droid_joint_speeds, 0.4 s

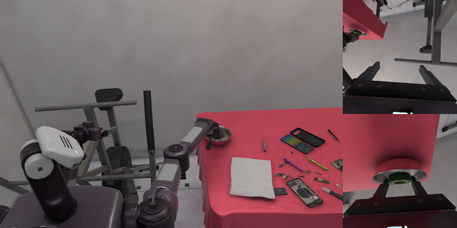R joints 82 7 90 24 35 -11 -94, 809 -498 51, 69 -25 -67, 34 94 0, 60. L joints 27 -9 -20 125 6 -85 -4, 575 40 302, 87 -32 -37, 34 94 0, 110. Torso joints 524. Camera -370 -326 940, 85 5 -53, 1 -100 -9

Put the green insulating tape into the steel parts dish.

[-0.07, 0.20, 0.01, -0.39, -0.08, 0.14, 0.12, 0.54, 0.00, 0.00, 0.00, 0.00, 0.00, 0.00, 0.00, 0.00, 0.000]
